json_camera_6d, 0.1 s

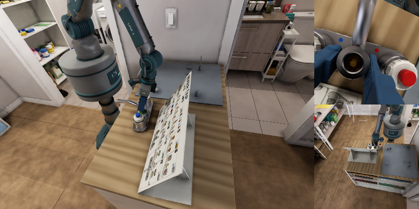R -74 -10 787, -20 67 72, 15 -70 70, 39. Base. Camera 615, -8 -71 -70
{"arm": {"position": [-0.074, -0.010, 0.787], "rotation": [-0.967, -0.251, -0.040, 0.153, -0.701, 0.697], "gripper": 0.039}, "base": [0.000, 0.000, 0.000]}

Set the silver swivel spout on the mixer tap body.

{"arm": {"position": [-0.073, -0.009, 0.788], "rotation": [-0.969, -0.246, -0.033, 0.155, -0.702, 0.696], "gripper": 0.029}, "base": [0.000, 0.000, 0.000]}
